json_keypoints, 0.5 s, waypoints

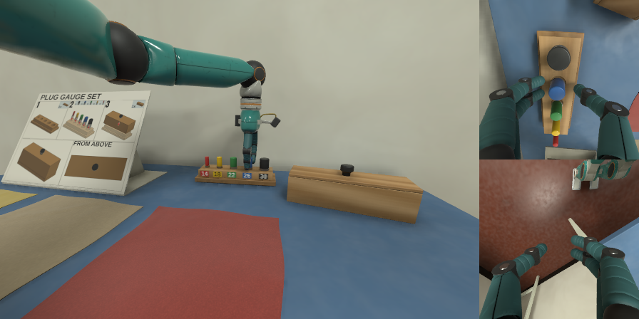R 315 -320 1005, 1 1 -100, 0 100 1, 36, tips 0 -27 146, 12 26 147, -12 26 147. L 568 435 924, 0 4 -100, -80 -60 -2, 45, tips 0 32 146, 12 -30 146, -12 -31 147. Base. Head 46 14. Camera 172 67 1065, 68 69 -25, 72 -70 0
{"right": {"points": [313.4, -320.7, 1124.7, 314.5, -348.0, 1004.6, 314.5, -291.7, 1004.9], "thumb": [0.0, -27.4, 145.7], "index": [11.5, 26.2, 147.2], "middle": [-11.5, 25.7, 146.8]}, "left": {"points": [568.0, 430.4, 1043.5, 542.2, 415.7, 922.9, 594.0, 454.5, 924.4], "thumb": [0.0, 31.6, 145.7], "index": [11.5, -29.9, 146.5], "middle": [-11.5, -30.6, 146.5]}, "base": [0.0, 0.0, 0.000], "head": [0.798, 0.248]}

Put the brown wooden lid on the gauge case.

{"right": {"points": [313.4, -320.7, 1124.7, 314.5, -348.2, 1004.5, 314.6, -291.6, 1004.9], "thumb": [0.0, -27.5, 145.6], "index": [11.5, 26.3, 147.1], "middle": [-11.5, 25.7, 146.7]}, "left": {"points": [568.0, 430.4, 1057.2, 540.5, 414.4, 936.5, 595.7, 455.7, 938.1], "thumb": [0.0, 33.8, 145.6], "index": [11.5, -32.2, 146.4], "middle": [-11.5, -32.8, 146.4]}}
